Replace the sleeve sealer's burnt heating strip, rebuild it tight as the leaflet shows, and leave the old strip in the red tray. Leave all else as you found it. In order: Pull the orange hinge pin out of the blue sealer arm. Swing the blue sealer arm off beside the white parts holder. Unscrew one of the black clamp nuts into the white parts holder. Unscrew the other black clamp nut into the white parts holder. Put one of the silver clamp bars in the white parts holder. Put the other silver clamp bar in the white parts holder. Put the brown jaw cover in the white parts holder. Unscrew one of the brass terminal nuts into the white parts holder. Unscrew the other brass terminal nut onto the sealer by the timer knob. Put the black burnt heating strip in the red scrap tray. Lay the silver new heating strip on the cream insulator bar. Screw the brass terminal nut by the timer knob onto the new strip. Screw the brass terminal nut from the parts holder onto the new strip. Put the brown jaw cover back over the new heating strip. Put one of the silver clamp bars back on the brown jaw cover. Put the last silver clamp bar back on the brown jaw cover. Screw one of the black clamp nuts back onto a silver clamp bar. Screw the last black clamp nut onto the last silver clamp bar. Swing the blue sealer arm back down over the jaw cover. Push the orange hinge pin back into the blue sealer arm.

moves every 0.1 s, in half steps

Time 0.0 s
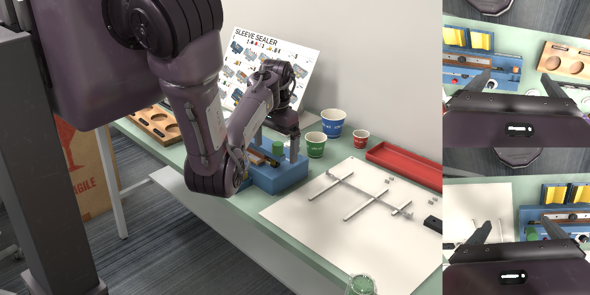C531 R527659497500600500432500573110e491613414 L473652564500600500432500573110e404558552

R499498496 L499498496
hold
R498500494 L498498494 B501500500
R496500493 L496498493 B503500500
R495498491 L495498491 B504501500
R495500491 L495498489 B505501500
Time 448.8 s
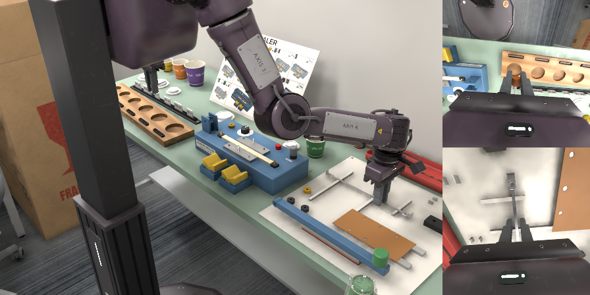C531 R596694487500600500423500436016e525606450 L437650586500600500436500577017e373547603

R499498498500500500484
hold
hold
hold
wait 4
R498496499
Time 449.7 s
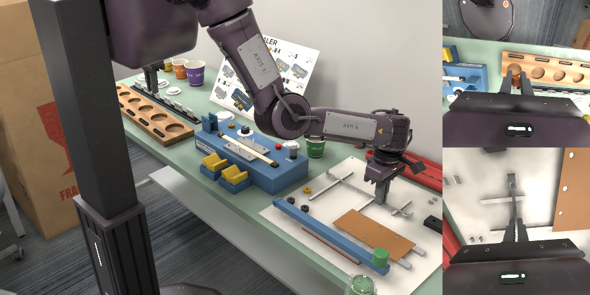C531 R596694487500600500423500436005e525606450 L437650586500600500436500577017e373547603

R498494499
R499492498
R499488498
R498484499
R498484499
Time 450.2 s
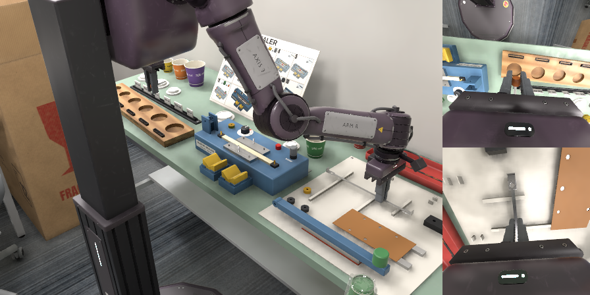C531 R596691486500600500423500436005e524607450 L437650586500600500436500577017e373547603

R498484501
R500484500
R499486498
R499490498
R498492499
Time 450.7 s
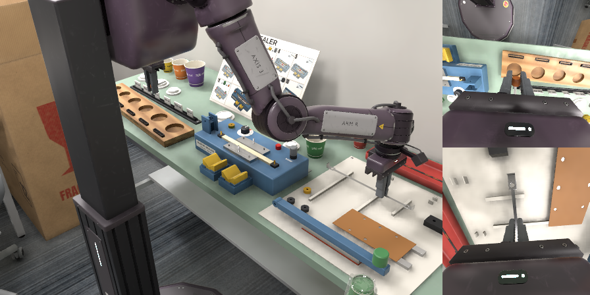C531 R596688487500600500423500436005e524607451 L437650586500600500436500577017e373547603

hold
R499496498
hold
hold
hold
Re492504509
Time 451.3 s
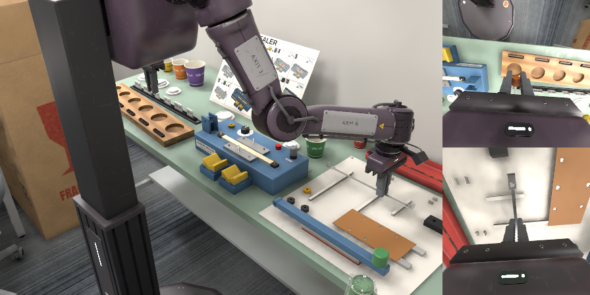C531 R596687487500600500423500436005e524607451 L437650586500600500436500577017e373547603

Re478510517
Re472514523
Re472512523
Re475510520
Re479508519
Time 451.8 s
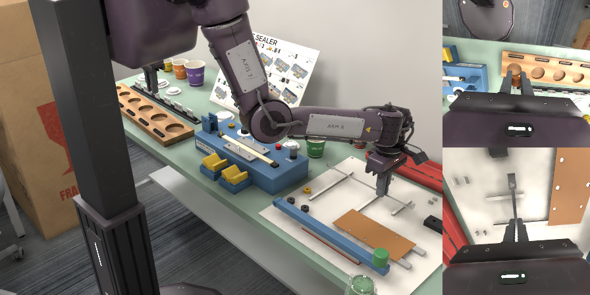C531 R596687487500600500423500436005e517610456 L437650586500600500436500577017e373547603

Re481508518
R498498499e482506518
R494494495
R492488494
R488482493
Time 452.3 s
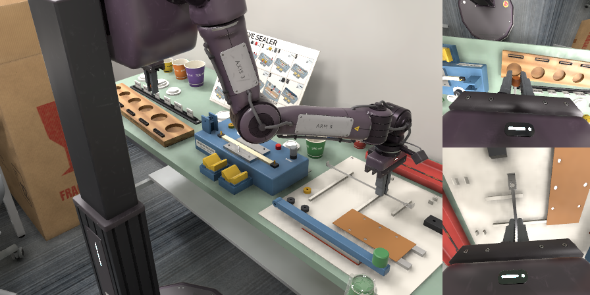C531 R595686486500600500423500436005e511612459 L437650586500600500436500577017e373547603

R485476492
R483470491
R478464488
R474456485
R471450486
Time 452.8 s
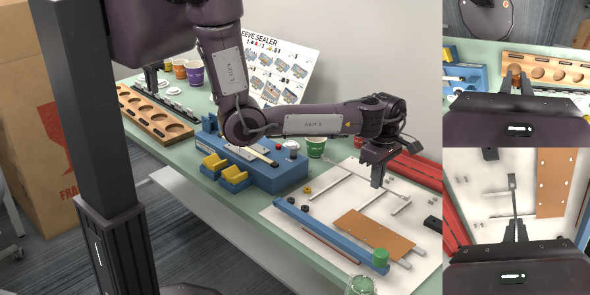C531 R590677484501600500423501436005e504614460 L437650586500600500436500577017e373547604

R459456489
R451468496
R445482504
R442492509
R441496512
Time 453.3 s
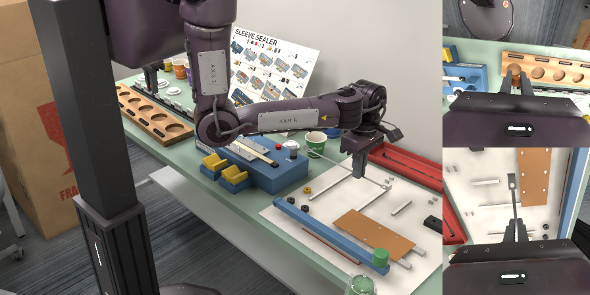C531 R576669484501600500423500437005e490614462 L437650586500600500436500577017e373547604

R441496512
R443498511
R443498511
R443498511
R443498511
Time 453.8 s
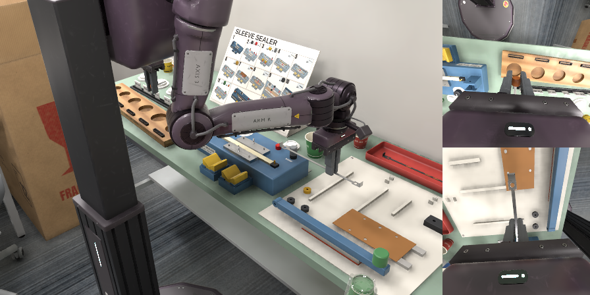C531 R560668487501600500423500436005e477613458 L437650586500600500436500577017e373547604

R444498515
R445498519
R450500528
R455502537
R458502542
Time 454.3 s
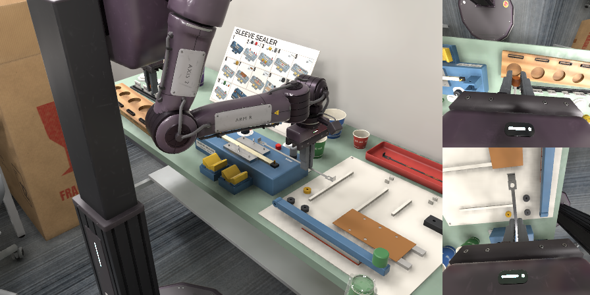C531 R546668495501600500423500436005e469610450 L436650586500600500436500577017e373547604

R461502543
R463504545
R463504545
R461502545
R461500545
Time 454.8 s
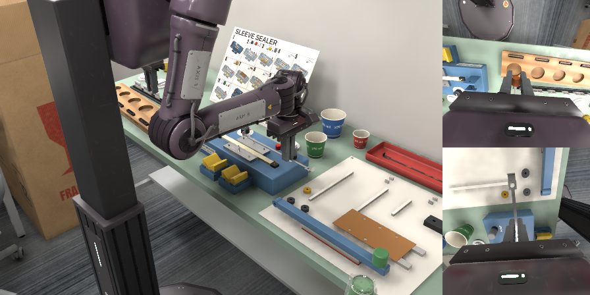C531 R535669508500600500423500437005e473610443 L437650586500600500436500577017e373547604

R463500543
R463500543
R463500543
R463500543
R460502541
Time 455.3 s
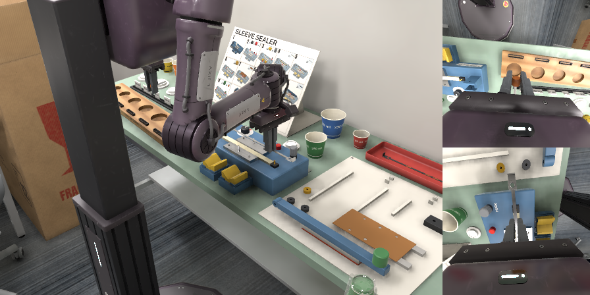C531 R525670520501600500423500437005e480611443 L437650586500600500436500577017e373547604

R460502541
R466504533
R475508527
R486516515
R494520506
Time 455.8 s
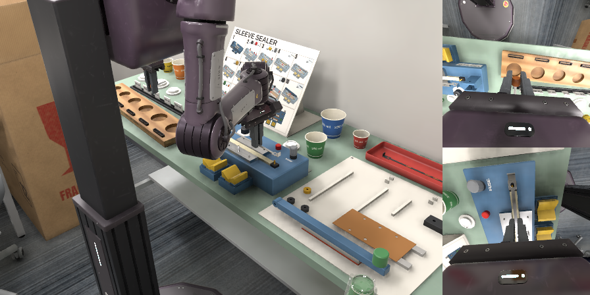C531 R517671529500600500423500436005e486613445 L437650586500600500436500577017e373547604

R498516501
R499510498
hold
hold
hold
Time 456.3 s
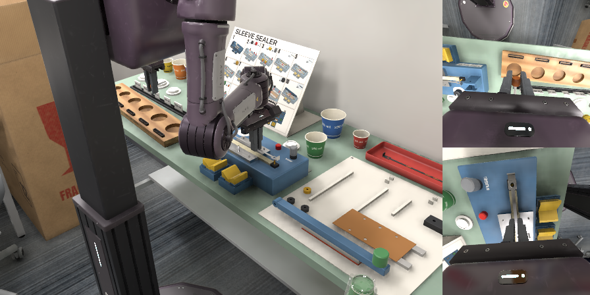C531 R516675530500600500423500436005e487613445 L437650586500600500436500577017e373547604

hold
hold
R501500498
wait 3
R501502498
R501506498
R501506496
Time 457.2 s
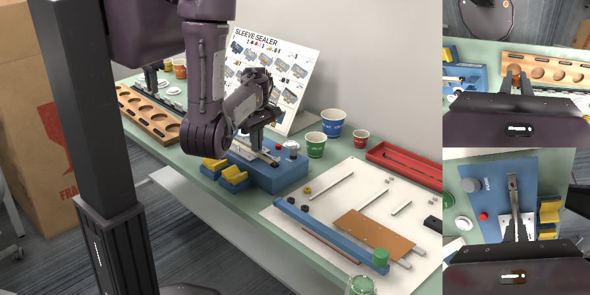C531 R517676530500600500423500436005e487613445 L437650586500600500436500577017e373547604

R501506496
hold
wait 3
R499500498
R499502498
R499502498
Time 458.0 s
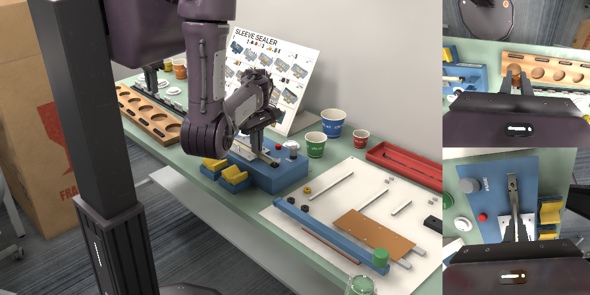C531 R517677530500600500423500436005e487613445 L437650586500600500436500577017e373547604

R499502498
R499502496
R499502496
R499502498
R499502498
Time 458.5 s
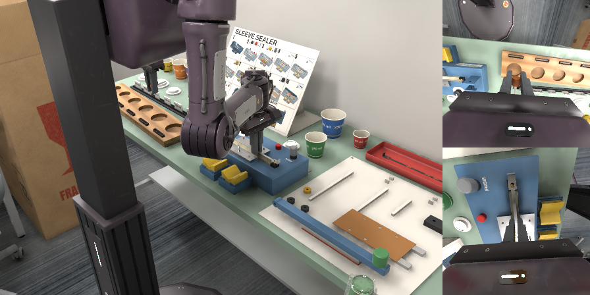C531 R517677530500600500423500436005e488613445 L437650586500600500436500577017e373547604

R499502498
R501502498
hold
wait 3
R499500498
R499502498
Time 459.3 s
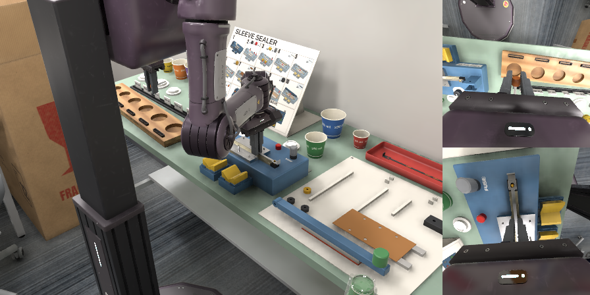C531 R517678530500600500423500436005e488613445 L437650586500600500436500577017e373547604

R499504498
hold
R499498498
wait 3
R501498496
hold
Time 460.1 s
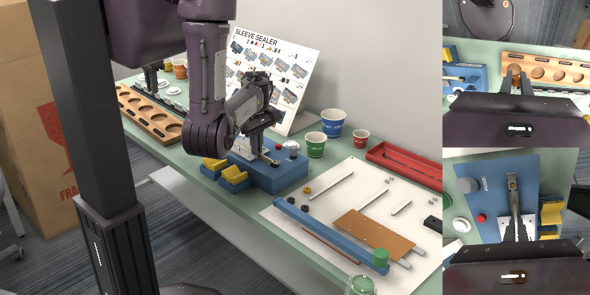C531 R517678530500600500423500436005e488613445 L437650586500600500436500577017e373547604

R499498498500500500514
R499496498500500500509
hold
hold
hold
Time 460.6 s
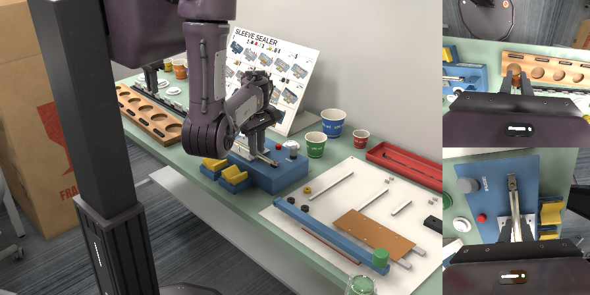C531 R517678530500600500423500436019e488613445 L437650586500600500436500577017e373547604

hold
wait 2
R499494498
R499488498
R499482498
R498478501500500500505
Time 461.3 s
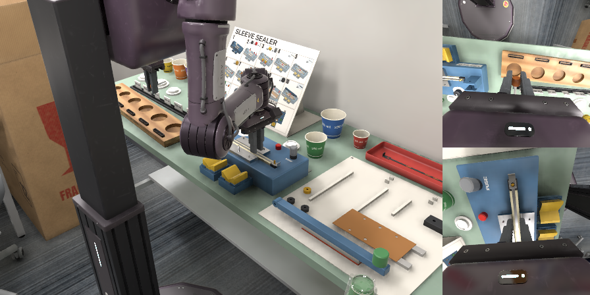C531 R517676530500600500423500436014e487613445 L437650586500600500436500577017e373547604

R494476508
R486478517
R478488525
R472496532500500500503
R471498534
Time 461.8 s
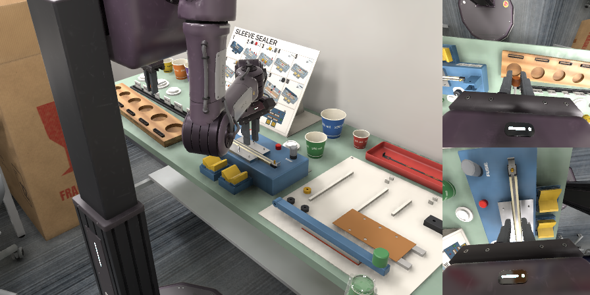C531 R512672536500600500423500436022e488613449 L437650586500600500436500577017e373547604

R471498534500500500504
R471498534
R471498536
R474498531
R478498525502500499503
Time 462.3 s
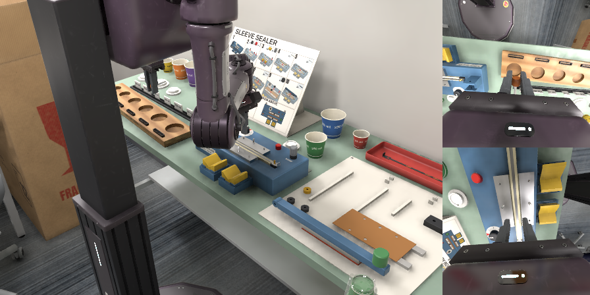C531 R505671545501600499423500436026e491614457 L437650586500600500436500577017e373547604

R484498522
R486500517
R491498511
R493500504
hold
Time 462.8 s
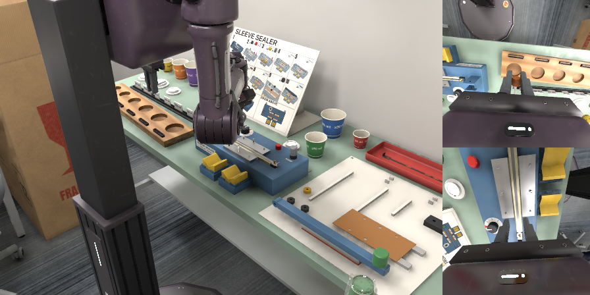C531 R501671550501600500423501436029e492614460 L437650586500600500436500577017e373547604

R499498498500500500504
hold
hold
hold
R501500498501500502504
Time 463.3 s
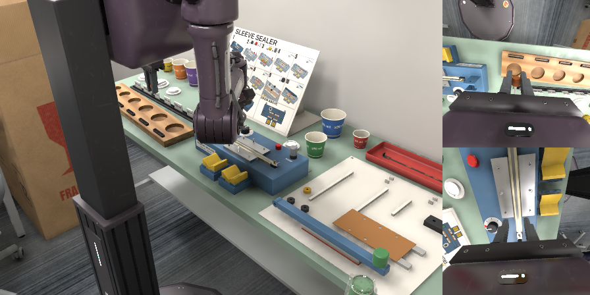C531 R501671551501600500423501436033e492614461 L437650586500600500436500577017e373547604

R501500498501500502497
hold
hold
hold
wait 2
R499498498e500500515
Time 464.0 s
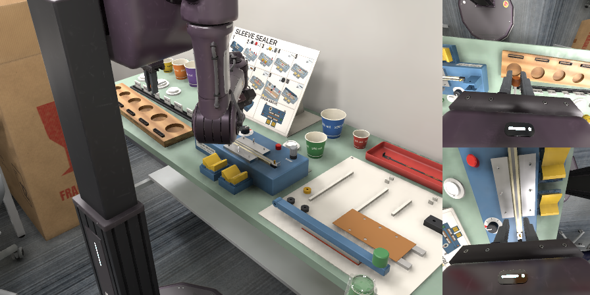C531 R501671551500600500423500436030e492614461 L437650586500600500436500577017e373547604

Re500500521
Re501500523
R501500498500500500500e501500523
Re501498523
R499498496e501498525
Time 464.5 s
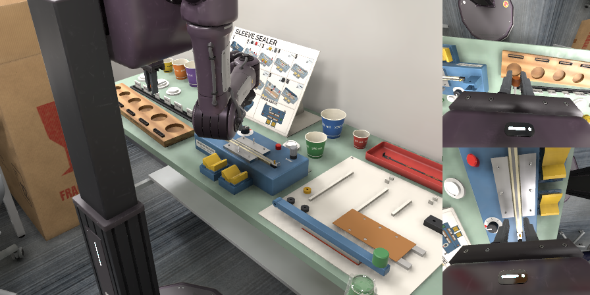C531 R501671551500600500423500436030e492614466 L437650586500600500436500577017e373547604

Re502498527
Re504498528
Re505496530
Re505496530
Re507496529
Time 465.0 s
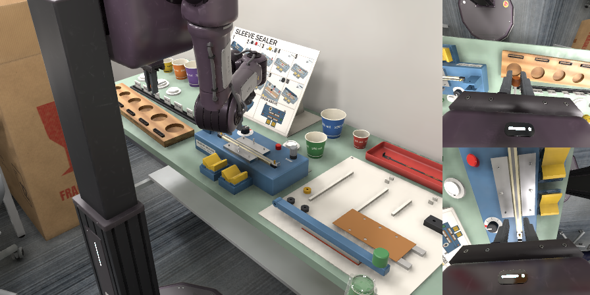C531 R501671551500600500423500436030e493613472 L437650586500600500436500577017e373547604

hold
hold
hold
R500500500
R501502502
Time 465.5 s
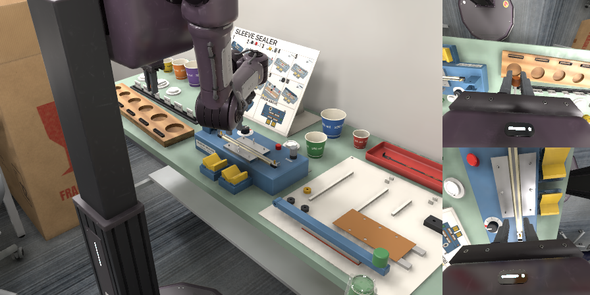C531 R501671551500600500423500436030e493613474 L437650586500600500436500577017e373547604

R500502506
R499502511
R500502513e512498507
R500502515
R499502519
